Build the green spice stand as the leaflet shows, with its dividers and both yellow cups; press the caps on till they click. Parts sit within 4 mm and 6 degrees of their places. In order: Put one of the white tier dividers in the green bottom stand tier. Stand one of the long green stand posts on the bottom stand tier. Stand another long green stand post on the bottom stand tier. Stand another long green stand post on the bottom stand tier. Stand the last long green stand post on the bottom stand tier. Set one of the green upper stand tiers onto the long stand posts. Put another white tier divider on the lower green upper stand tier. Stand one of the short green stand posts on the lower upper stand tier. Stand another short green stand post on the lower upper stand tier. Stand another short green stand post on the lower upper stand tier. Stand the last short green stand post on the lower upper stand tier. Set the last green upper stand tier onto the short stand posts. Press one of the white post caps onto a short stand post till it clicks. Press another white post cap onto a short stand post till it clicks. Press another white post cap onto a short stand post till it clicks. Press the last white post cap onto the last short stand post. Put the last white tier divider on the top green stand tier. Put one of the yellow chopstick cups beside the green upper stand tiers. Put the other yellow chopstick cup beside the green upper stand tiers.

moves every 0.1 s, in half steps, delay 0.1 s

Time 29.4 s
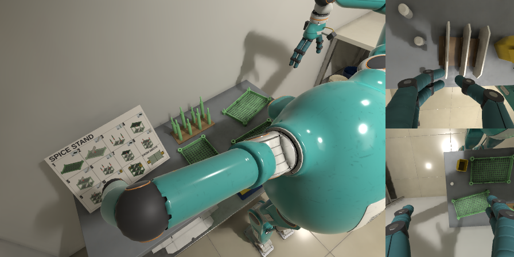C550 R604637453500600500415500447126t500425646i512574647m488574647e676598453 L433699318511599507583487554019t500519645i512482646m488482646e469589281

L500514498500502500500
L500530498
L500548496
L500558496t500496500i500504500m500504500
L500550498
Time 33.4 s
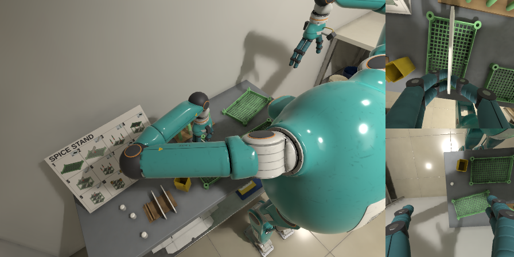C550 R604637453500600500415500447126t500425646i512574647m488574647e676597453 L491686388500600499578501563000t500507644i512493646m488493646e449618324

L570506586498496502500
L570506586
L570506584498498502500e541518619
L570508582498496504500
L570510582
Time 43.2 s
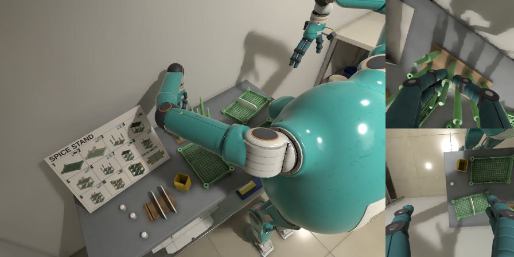C550 R604637453500600500415500447126t500425646i512574647m488574647e676598453 L461693440494599489545512588010t500515646i512489647m488485647e464628372

Lt500485494i500508496m500512496
Lt500476488i500515492m500518492
L500498500t500476488i500516492m500519492
L500484500t500477488m500521491
L500468500m500522490
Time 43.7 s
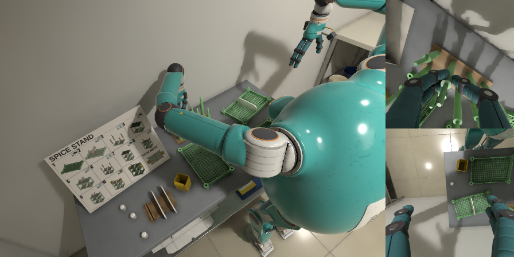C550 R604637453500600500415500447126t500425646i512574647m488574647e676598453 L461692440494599489545512588005t500511645i512492645m488486647e464627372

L502450500t500477487i500514493
L504434500i500515493m500523490
L512412501t500476486m500523489
L524402504m500524489
L539400506t500475486i500515493
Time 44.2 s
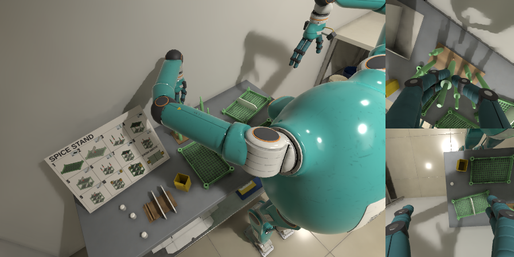C550 R604637453500600500415500447126t500425646i512574647m488574647e676598453 L463675440494599490545512588004t500511645i512493645m488486647e463620371

L555406511i500516492m500525488
L572424517498502502500t500474485e527438528
L585444526m500526487e535438535
L594474533e542468542
L596506539500502500500t500473484i500517492m500527487
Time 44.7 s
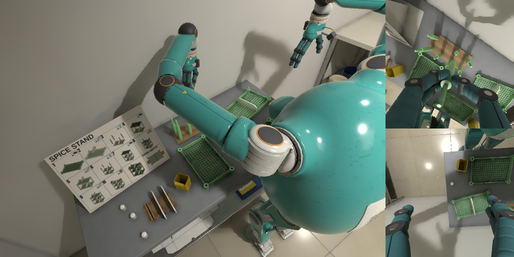C550 R604637453500600500415500447126t500425646i512574647m488574647e676598453 L481654445493599490546513588004t500511645i512493645m488486647e469605377

L592530544t500472483i500517491m500527486
L586550544i500518491m500528486
L578564543500502498500
L572570541
L566576538i500512494m500529485
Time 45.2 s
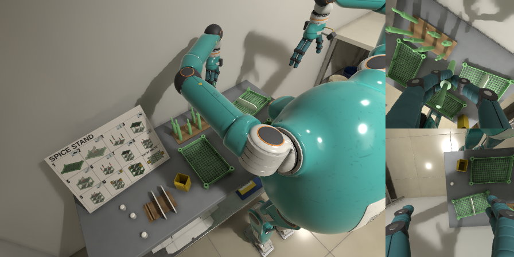C550 R604637453500600500415500447126t500425646i512574647m488574647e676598453 L507668458493599489548513587001t500510645i512498643m488486647e486611394

L555574533502502502500t500472483i500510495
L536556523
L517538510
L506520503
Li500509496m500530484
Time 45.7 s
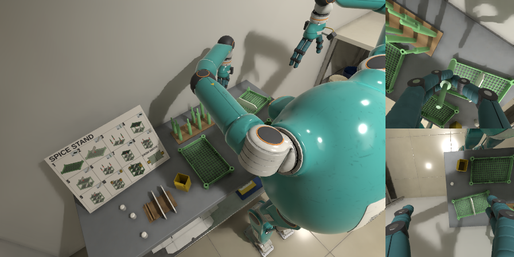C550 R604637453500600500415500447126t500425646i512574647m488574647e676598453 L516681463492599490548513587001t500510645i512498643m488485647e495618399

hold
hold
L498502500498500498500
L498504502496500496500
L498508502495500494500
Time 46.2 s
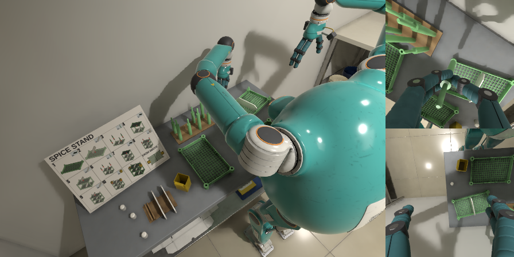C550 R604637453500600500415500447126t500425646i512574647m488574647e676598453 L516682463494599488548513586001t500510645i512498644m488485647e495619399

L498510502495500494500
L498510502496500496500
L500510500498500498500
L500512500i500508496m500531483
L500512500
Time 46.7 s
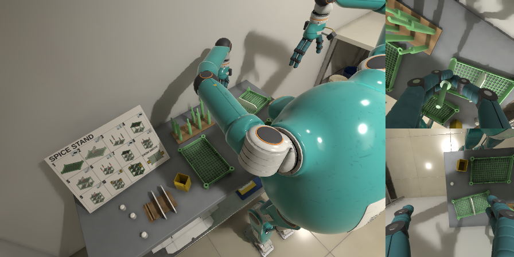C550 R604637453500600500415500447126t500425646i512574647m488574647e676598453 L516685463496599486549514586001t500510645i512498644m488485647e497621400

L500512500
L500512500
L500510500
L500510500
L498512500i500507497
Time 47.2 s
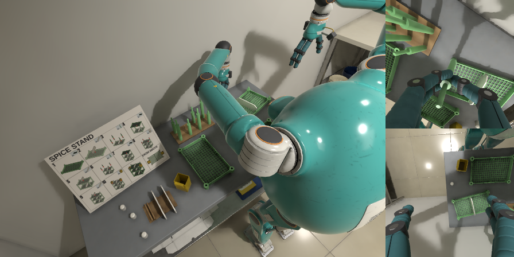C550 R604637453500600500415500447126t500425646i512574647m488574647e676598453 L516688463496599486549514586001t500510645i512497644m488485647e497623400

L498512500
L500508500
hold
hold
Lt500475485i500506497m500528485
L498500500t500488494i500503499m500514494
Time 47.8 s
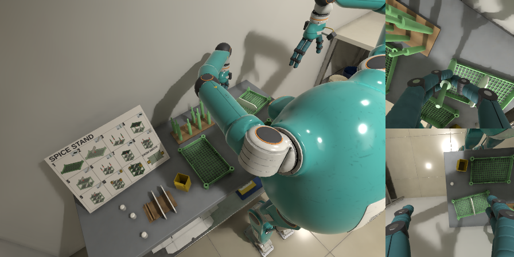C550 R604637453500600500415500447126t500425646i512574647m488574647e676598453 L516690463496599486549514586001t500510645i512497644m488485647e498624400

Lt500501500i500499500m500500501
Lm500499500
Lt500502500i500498500m500499500
Lt500503500i500496500m500499499
Lt500506500i500490501m500497499
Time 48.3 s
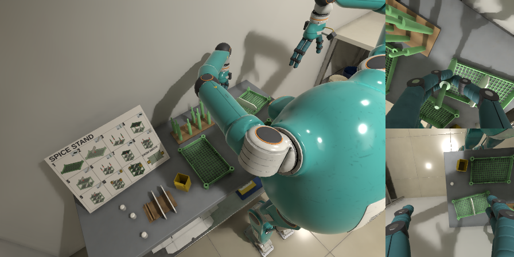C550 R604637453500600500415500447126t500425646i512574647m488574647e676598453 L515690463496599486549514586006t500513645i512497644m488481648e498624400

Lt500509500i500482502m500494498
Li500479503m500494499
Li500481503m500497499
Lt500502501i500492502m500501500
Li500501501m500504500
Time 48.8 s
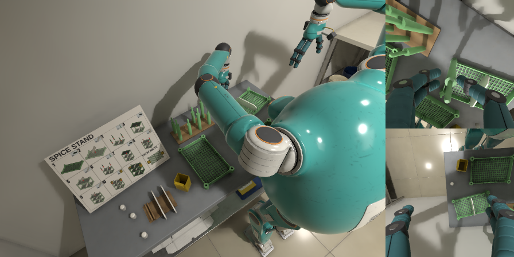C550 R604637453500600500415500447126t500425646i512574647m488574647e676598453 L515690463496599486549514586030t500521645i512474647m488475647e498624400

Li500505500
hold
hold
hold
hold
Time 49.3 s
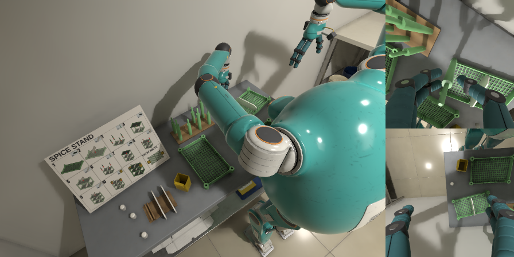C550 R604637453500600500415500447126t500425646i512574647m488574647e676598453 L515690463496599486549514586026t500522646i512479647m488479647e498624400

hold
hold
hold
hold
hold
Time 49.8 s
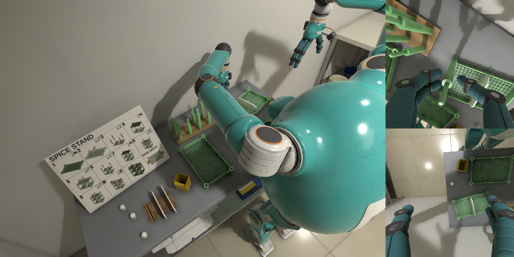C550 R604637453500600500415500447126t500425646i512574647m488574647e676598453 L515690463496599486549514586026t500522646i512479647m488479647e498624400

hold
hold
hold
hold
hold
